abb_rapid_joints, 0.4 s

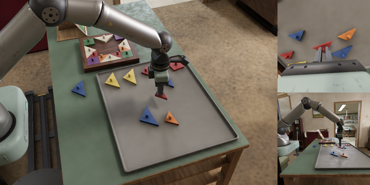R joints 0 48 0 79 0 53 14, 660 -2 72, 1 0 -100, -25 -97 0, 11. Torso joints 485. Base. Camera 395 -687 800, 18 68 -71, 95 -29 -5
MoveAbsJ [0.1,48.0,-0.2,78.9,0.2,52.7,14.1], vmax, fine, tool0;
g_MoveTo 11.0;
Set_torso [484.5];
Set_base [0.0,0.0,0.0];

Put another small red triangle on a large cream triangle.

MoveAbsJ [-5.7,43.8,0.8,83.3,-0.6,53.1,16.9], vmax, fine, tool0;
g_MoveTo 0.0;
Set_base [0.0,0.1,0.0];
